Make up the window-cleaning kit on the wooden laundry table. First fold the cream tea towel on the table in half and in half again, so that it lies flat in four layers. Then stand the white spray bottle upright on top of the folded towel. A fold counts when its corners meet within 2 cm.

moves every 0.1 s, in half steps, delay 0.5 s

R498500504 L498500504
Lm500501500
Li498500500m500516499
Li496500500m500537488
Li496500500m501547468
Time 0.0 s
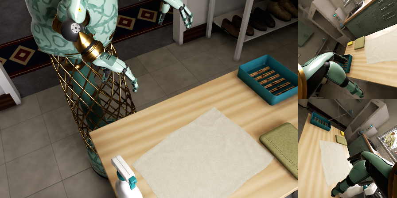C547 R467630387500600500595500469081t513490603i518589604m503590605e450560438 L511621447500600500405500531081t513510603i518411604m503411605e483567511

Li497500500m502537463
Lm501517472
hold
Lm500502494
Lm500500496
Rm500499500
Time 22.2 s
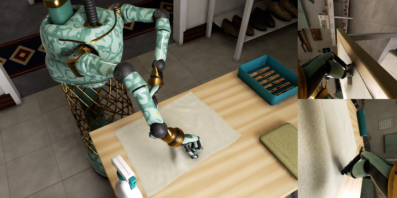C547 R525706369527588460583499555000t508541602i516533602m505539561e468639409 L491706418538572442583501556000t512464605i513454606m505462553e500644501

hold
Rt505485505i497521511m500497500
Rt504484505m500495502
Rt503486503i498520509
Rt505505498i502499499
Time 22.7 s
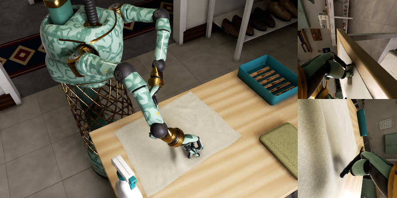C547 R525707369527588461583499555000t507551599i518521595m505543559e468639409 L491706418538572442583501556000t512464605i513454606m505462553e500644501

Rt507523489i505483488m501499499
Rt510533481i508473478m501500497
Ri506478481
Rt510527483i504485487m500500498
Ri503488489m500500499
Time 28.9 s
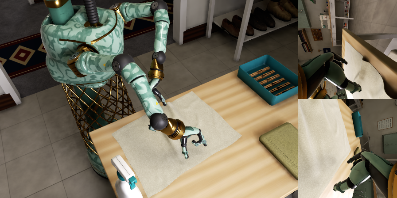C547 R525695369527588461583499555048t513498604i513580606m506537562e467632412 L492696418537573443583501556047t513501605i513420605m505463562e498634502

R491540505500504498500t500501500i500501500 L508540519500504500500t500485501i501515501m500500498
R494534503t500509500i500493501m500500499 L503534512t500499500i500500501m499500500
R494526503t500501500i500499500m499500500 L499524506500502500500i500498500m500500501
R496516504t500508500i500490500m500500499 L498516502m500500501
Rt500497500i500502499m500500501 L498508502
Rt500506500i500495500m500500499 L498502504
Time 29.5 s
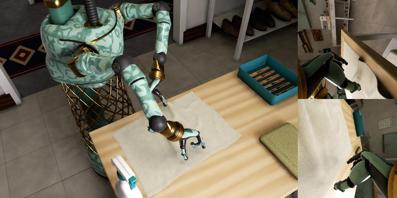C547 R524700369527588460584499554042t513502605i513577606m506537562e467634411 L493701421536573442584501554042t513498605i513425605m505463562e501640504

Rt500496499i500505499m500500501
hold
hold
Rt500497500
hold
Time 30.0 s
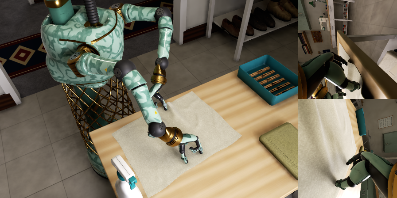C547 R524706369527588460585498553036t513506605i513572606m505537562e468636410 L493706421535573441585501553041t513497605i513425606m505463563e502644504

L496498504
hold
hold
hold
R498500504 L500500502t500502500i500498500
R498502502 L500502500
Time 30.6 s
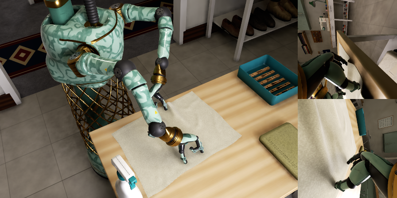C547 R524706369527588460585498553042t513502604i513576605m505537563e468636410 L493706421535573441585501553041t513497605i513424606m505463563e502643504

R498504502 L500504498
R498504502 L500504500
R498504502 L500504500
Rt501501500
R498506500 L502502500
hold
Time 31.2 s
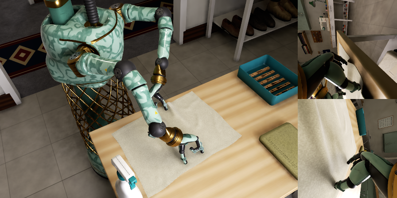C547 R524706369527588460585498553042t512502604i513576605m505537563e468637410 L493706421535573441585501553044t513499605i513423606m505463563e502644503

L500502500
Li500499500
hold
R498504500500500500500t502501501 Lt502500500
R498506500500500502500 L500504498500500498500
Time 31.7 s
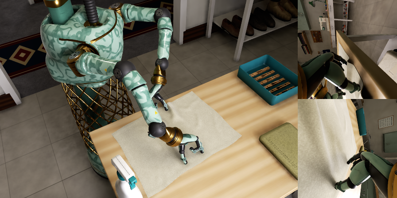C547 R524706369527588460585499553042t512502604i513576605m505537563e468638409 L493706421536573441585501553044t512500604i513422605m505463563e501645503

Rt503501501 Lt503499500
hold
Rt503501500 Li500501500
Ri500499501 L500504500t503499500
hold
Li501501499
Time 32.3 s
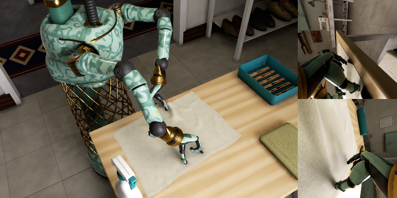C547 R524706369525588459585500553041t512503605i513576605m505537563e468638410 L494706421536572441585500553045t512500604i512421605m505463563e501645502

R500506500 Li501501500
Rt502505500i501494500m500500499 Lt504498501
Rt501512500i501488500m500500497
Rt501519499i501481499 Lt502494500i501507500
Rt502519499i502482499m500500497 L500504498t501495500i501506500
R498508500t502517498i502482497m500500497 Li501506500
Rt502516497i502483496 L500504500t501495500i500507500
Rt502514497i502484496m500500497
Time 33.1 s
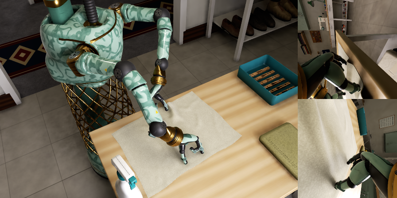C547 R524706369526588459585500553038t512504604i512574606m505537562e468639410 L494706421537572442585500553044t512500604i512422605m505463563e501645502

Rt503511497i502488497 L500506500t502495500i501507500
R496506500t502509498i501492498m500500497 Lt502495501i501507501
Ri501494499
R498506500t501505499i501494499m500500498
Rt501506499i501494499m500501498 L500506500
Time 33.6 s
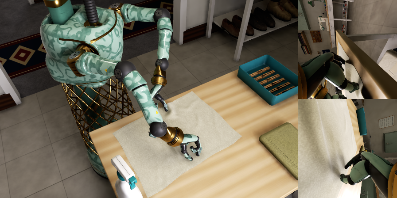C547 R524706369526588460585499553000t512530602i514548602m505537557e468639409 L494707420536573441585500553036t510495604i511429605m505463563e501645502

Rt501507498i501494498
R496508500t501508498i501493498
Ri501492497 Li502501500
L500508498i502499500
R498510498t501509497i501491497 Lt503496500i502506500m500500499
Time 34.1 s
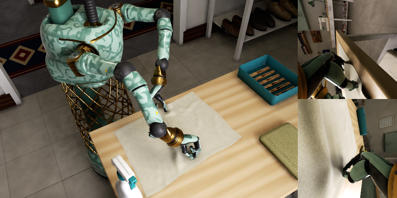C547 R524706369526588460585499553000t513535601i515543602m505537554e468639409 L494707420536572441585500553033t510493605i511431605m505463563e501645502

Lt503489499i502514499m500500497
Rt502510496 Lt503483498i503520497
R496510498 Lt503483498i503520497m500500497
Rt502511496i502491496 L502508500t503484497i503519496m500500497
Lt503488497i503516496
R500502500500500500500 L500502500500500500500t502490497i502515496m500500497
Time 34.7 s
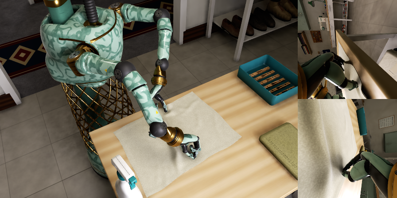C547 R524706369526588460585499553000t512535602i514542602m505538553e468639409 L494707420536572441585501553030t510490605i511432605m505463561e501646502

Ri501490496 Li502513497
Lt501495499i501509498m500500497
L498500502t501495499
Rt503512495i502490496 Lt501492498i501508497
Rt503516493i503485493 Lt502487496i503513495m500499499
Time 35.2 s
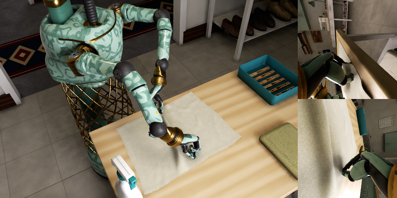C547 R525706369527588460585499553000t512535602i516542603m505538553e468639409 L494707420536572441585501553000t513468601i514455601m505464556e501646502

Rt505527484i505476484 L500502502t503476488i505523486
R496504502t506529482i505473481 Lt504473486i506526484
R498500502t502498502i499503502m500499510 L498500502t504472485i506527483
Rt505494505i498508505 Li506528482
R497496506 Lt504471484
Rt505495505i498507504 Lt505470483i507529481
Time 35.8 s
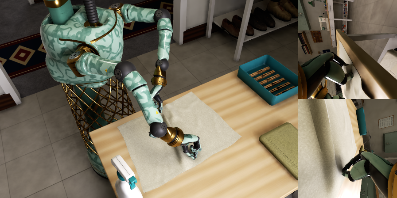C547 R525706369527588460585499553000t511535603i515541603m505538553e468639409 L494706420536572441585501553000t513469602i514456603m505463553e501645502

Rt506498503i499503502 Lt505469483
Rt506500502 Li507530480
Rt507505499i500498499 Lt505468482m500499499
Rt508519492i503484491m500499498 Li507530479
Rt511532482i506473481m500500497 Lt505467482i507531479
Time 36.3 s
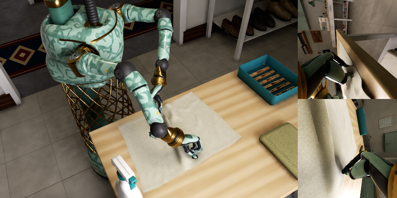C547 R525706369526588460585499553000t507541602i515537603m505536562e468638410 L494706419536572441585501553000t513469603i514457603m505463553e501645502

Rt506495501i499506502 Lt505467481
Rm500498499 Li507531478
Rt507505496i501498499m500499499 Lt505466481i507532478
Rt506504497i502498499m500500497
Rt505497501i501505503m500500497
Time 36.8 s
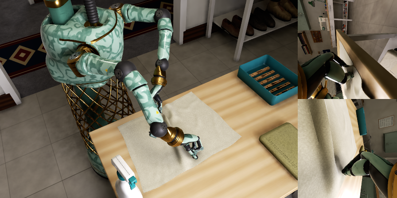C547 R525706369526588460585499553000t507544603i516534602m505538562e468638410 L494706419536572441585501553000t513469603i514457604m505462552e501645502

Lt505465480i507532477
Rt503497503i499504502m500499498
Rt505513497i501490495
Rt507526487i504478484m500499498
Rt510533480i507473477m500500498
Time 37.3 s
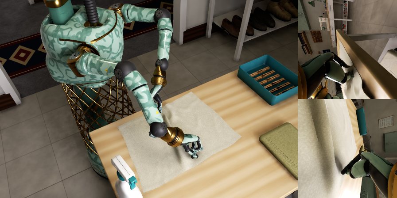C547 R525706369526588460585499553000t508545600i516532601m505538559e468638410 L494706419536572441585501553000t513470604i514458605m505462552e501645502

Rt511532480i506476480m500500498
Rt511528482i504485487
Ri501492494m500499499
Ri502491492m500499500
Rt505486505i497521511m500497502
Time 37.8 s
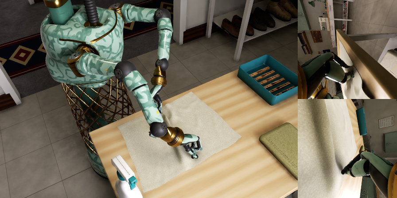C547 R525706369526588460585499553000t507545601i517528599m505539557e468638410 L494706419536572441585501553000t513470604i514458605m505462552e501645502

Rt504485505m500495503
Rt503486504m500495504
Rt503490502i500514505
Rt504498501i501502501m500499502
Rt506515495i503488494m500499500
Rt508528486i505477483m500500498
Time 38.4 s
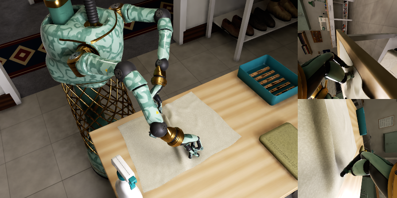C547 R525706369526588460585499553000t508546601i516530600m505540558e468638410 L494706419536572441585501553000t513470604i514458605m505462552e501645502

Rt510533480i507473477
Ri506477480m500500497
Rt511528483i503487489m500500498
Rt504487505i496523513m500499499
Rt504486504i497523512m500498501
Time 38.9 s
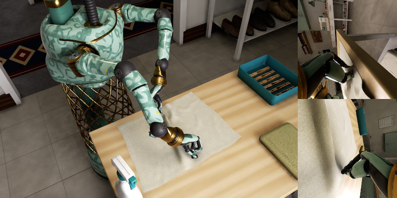C547 R525706369526588460585499553000t507545601i516530601m505537560e468638410 L494706419536572441585501553000t513470604i514458605m505462552e501645502

Rt504487502m500497502
Ri500514506m500497501
Rt504509497i502493497m500498499
Rt507523490i505481487m500500498
Rt510533481i508472476m500500497
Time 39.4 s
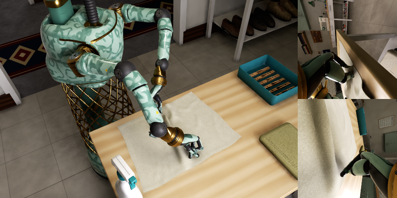C547 R525706369526588460585499553000t507545601i516530600m505540559e468638410 L494706419536572441585501553000t513470604i514458605m505462552e501645502

Ri507476479
Rt510527483i505484486m500500498
Rt508518487i502497499m500500498
Rt506509492i501503503m500501498
Rt503484505i498523512m500499499
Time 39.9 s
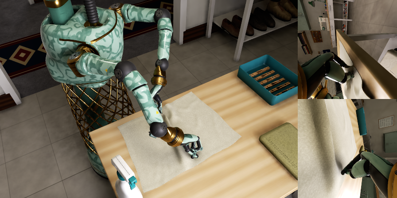C547 R525706369526588460585499553000t507548599i517525597m505539559e468638410 L494706419536572441585501553000t513470604i514458605m505462552e501645502

Rt502484505i499519509m500497501
Rt501487505i500516508
Rt503498502i502503501m500497501
R498498502t502505500i501500500 L500502502t505466482i507531479m500501501
R498494502t500489505i498513504m500498501 L500498502t502480492i503516491m500501503
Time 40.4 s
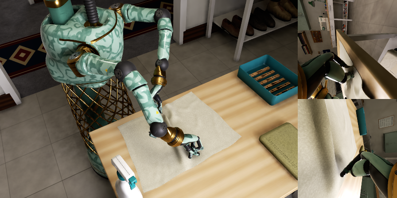C547 R525706369526588460585499553000t509551597i517525597m505543558e468638410 L494706419536572441585501553000t513470604i514458605m505462552e501645502

R498488504t498461505i498534506m500498502 L500496502t500506500i499490500m500500505
R498482504t503451503i497551501m500499503 Lt500520501i499475501m500501506
R495480506t505456498i497542497 L498496504t500523500i498472500m500500504
R495480506 Lt500518500i499479500m500499503
R498482504t503489497i498509497m501499501 Lt500507500i500493500m500500504
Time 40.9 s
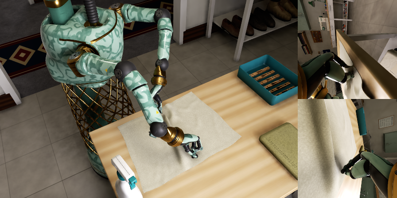C547 R525705368526588460585499553000t508543601i517537604m505538559e468638410 L494706419536572441585501553000t513470604i514458605m505463553e501645502

R498486504
R498486504 Li500501500
R498486504 L498498504
R496488504 L498496504
R496490504 L498494502
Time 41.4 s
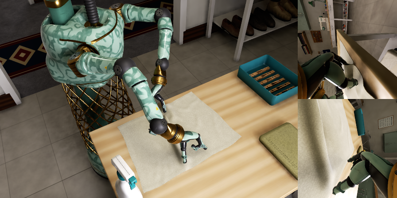C547 R525701368526588460585499553059t512491603i514587605m505537562e468635411 L494705419536572441585501553031t513490604i513430605m505462560e501644503

R498490504 L498490502
R498490504 L498486504
R498492504 L498482504
R498494504 L498478504
R496494504 L498478502
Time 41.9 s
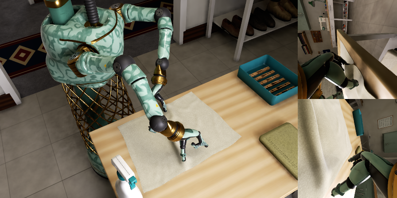C547 R525698368526588460585499553060t513490603i513588604m506536563e467633412 L494705419536572441585501553030t513490605i513431605m505463562e501643503

L498478502
R498498504 L498480504
R498498504 L500482504
R498496504 L500486502
L498490502
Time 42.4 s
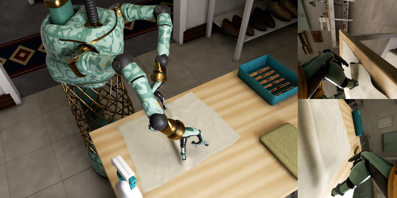C547 R525696368526588460585499553060t513490603i513588604m506536563e467632412 L494699419536572441585501553030t513490605i513431605m505463562e500639503

L498494504
R496498504 L498496504
hold
hold
hold
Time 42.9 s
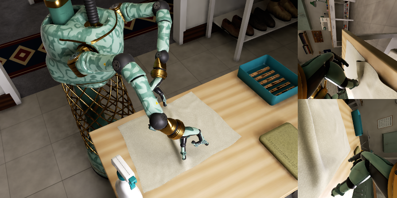C547 R525695368526588460585499553060t513490603i513588604m506536563e467632412 L494696419536572441585501553030t513490605i513431605m505463562e499636504

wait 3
R486516519500504500500 L507516513500504500500
R475532532500510500500 L514532522502508502500
R479538526 L510540519502508502500
R489538513 L503540510
R494532503 L498532504
R496522502 L496520502
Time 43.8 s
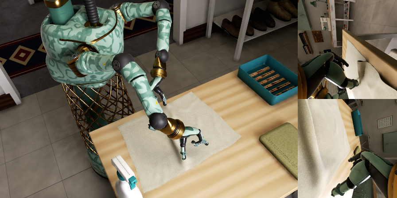C547 R524697369526588460585499552060t513490603i513588604m506536563e467631413 L494697420535572441585501552030t513490605i513431605m505463562e500637505

L498510502
R497500506 L498502504
hold
hold
R498500502
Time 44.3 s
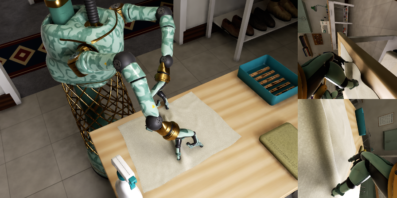C547 R521705372524588459587499550060t513490603i513588604m506536563e468632413 L496705422532573440587501549030t513490605i513431605m505463562e503645505

hold
hold
R498500504 L498500502
R498502502 L500502500t501501499
R498504502 L500504500
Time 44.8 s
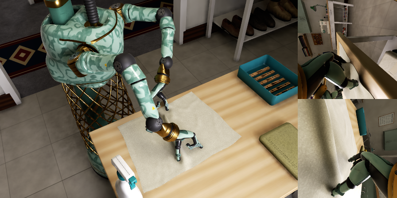C547 R521706373524588459587499550060t513490603i513588604m506536563e468633413 L496706422533573440587501549030t512490605i513431605m505463562e503645505

R498504500 L500506498
R500504500 Lt502500500
hold
R500504500
Rt501500500 Lt503499501
Li500499501
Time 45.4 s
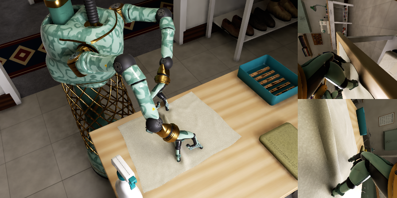C547 R521706372525588459587499550060t512490603i513588604m506536563e468633412 L496706422533573440587501549031t512491604i513432605m505463562e502646505

Ri501502499
Lt504499501
Rt502501500 L500504500500500500500i501499500
R498506500t502502500i501503499
Rt502503500 Lt502497500i501502500
R500506500t503503501i501503499 Lt502492499i501507499m500500498
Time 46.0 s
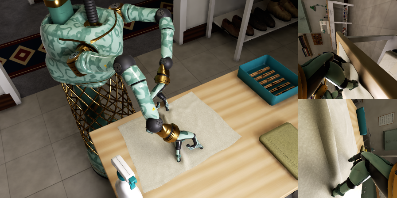C547 R521707372524588459587499549060t512489603i513588604m506536563e468634412 L496706422533573440587501549031t511491604i512431606m505463562e502646505

Rt503505501 L502506500t502487498i501512498m500500497
R500506500500500500500t503506502
Li501508499m500500497
Rt503505501 L500504500t502496500i501504500m500500497
Lt501499501i500501501
Rt504504501 Lm500500498
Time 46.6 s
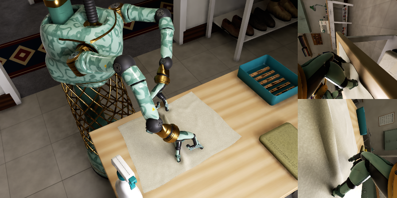C547 R521707372524588458587499549061t512490602i513589604m506536563e468634412 L496706422533573440587501549025t511486604i512435605m505463561e502646505

Ri501500500
R500506500500500500500 Lm500500501
L502506498m500500502
R500506500i501500500 Lm500500503
hold
Rt505503501 Lm500500502
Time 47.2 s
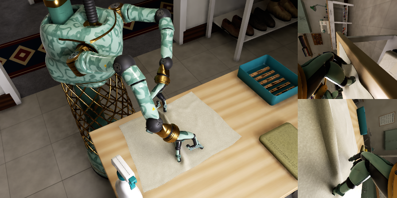C547 R521707372524588458587500549059t512492603i513590604m506536563e468635412 L496706422533573440587501549015t511479604i512441605m505463556e502647505

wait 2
Lm500500501
R500508500500500502500t505502500
hold
R498508500500500502500t505502500
L502508498m500500501
hold
R500508500i501500500
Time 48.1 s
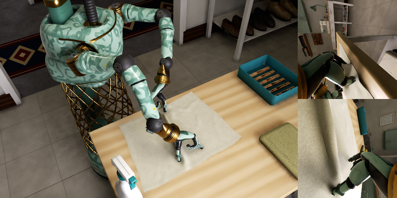C547 R521707372524587458587500549059t513491603i513589604m506536563e469635412 L496706422533573440587501549015t511479604i512440605m506463560e502647504

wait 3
Rt501513503i501494501 Lt502498500i501503500
Rt499512502 Lt502492498i501509498m500500499
Rt499511502 Lt503486496i503515496m500500497
Ri501495501 Lt503484495i503517495
Rt502505500i501496500 L500506500t502488497m500500497
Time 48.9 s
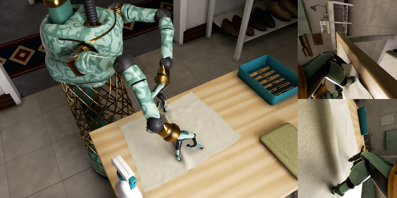C547 R521707372523587457587501550058t513492603i513589604m506536563e469635412 L496706422533573440587501549014t511479604i512440605m506464561e502647504

Li502510498m500500497
R498508500t502505500i501498500 L502506500t500496499i501508498
Rt502506501 L502508500t501495499m500500497
Rt502506501 Lt501493498i502509497
Ri502503499 Lm500500498
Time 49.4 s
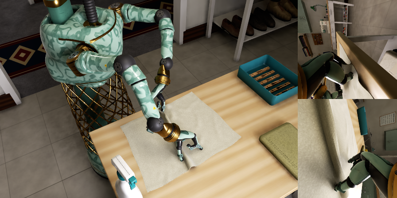C547 R521706372523588458587501549047t511500604i511583605m506536563e469635412 L496707421533573440587501549000t513465600i514452602m506464558e502647504

Lt501493498i502510497m500499498
L502508500
Lt501492497
Li502511496
Rt503501500i502500500
Rt503508500i502493502m500500498
Rt503515500i502486503m500500497 Lt501491497
Rt503518499i502483502
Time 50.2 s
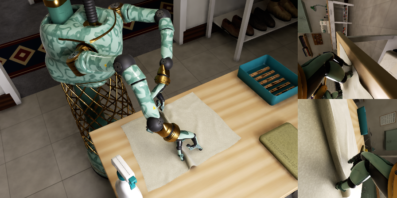C547 R521706372523587457587501549044t510503605i511583606m506536563e469635413 L496706422533573440587501549000t514465602i514452603m506463553e502647504

Rt503516499i502484502m500500497
Rt503512498i503485500m500500497 Li502512496
Rt502509498i503486498
Rt502507498i503486498m500500497 Lt501491496
Rt501506499i503486498 Li501513495
R494510497t501508498i503485497m500500497 Lt500490496
Rt501512498i503481496
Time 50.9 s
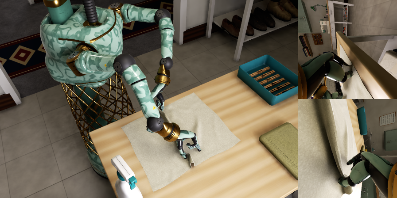C547 R522706372524587458587500550022t512520604i511572607m506536558e469635412 L496706422533573440587502549000t514464602i514452604m506463553e502647504

Rt501511498i503482496
Rt501509498i503486497m500501499 L502508500
Rt500507499i502490498m500501499
Ri502491498
R496510498t500506499m500501499
